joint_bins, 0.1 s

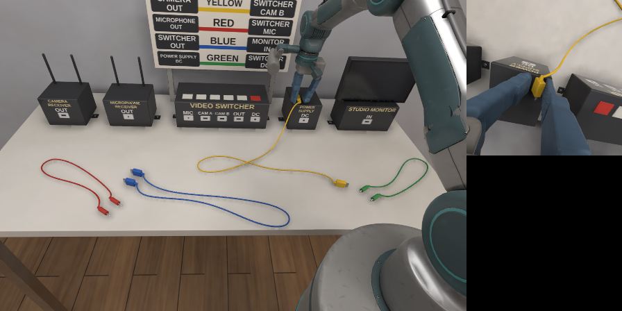R joints -24 56 68 2 55 3, 662 293 124, -1 3 -100, -34 94 3, 25. Torso joints 232. Base. Camera -233 268 637, 71 19 -68, 30 -95 5

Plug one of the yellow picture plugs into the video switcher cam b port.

127 128 128 128 128 129 74 128 128 128 128
